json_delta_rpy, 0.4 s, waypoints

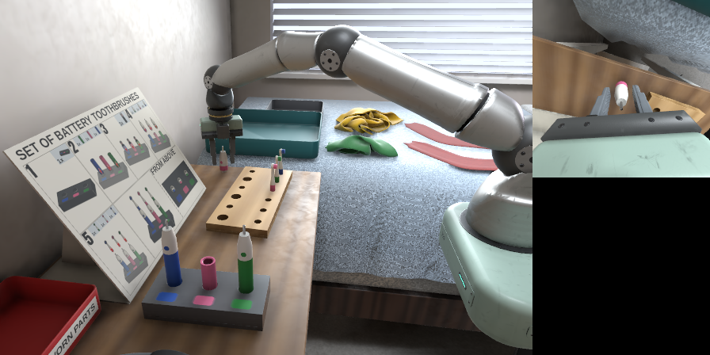R 677 -294 39, 0 0 -100, -93 -37 0, 40. Base. Camera 386 698 467, 15 -89 -43, -99 -16 -1

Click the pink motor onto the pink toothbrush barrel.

{"arm": {"position": {"x": 0.2, "y": 0.5, "z": 2.9}, "grip": 0.00}, "base": {"forward": 0.0, "left": 0.2, "turn_left": 0.0}}
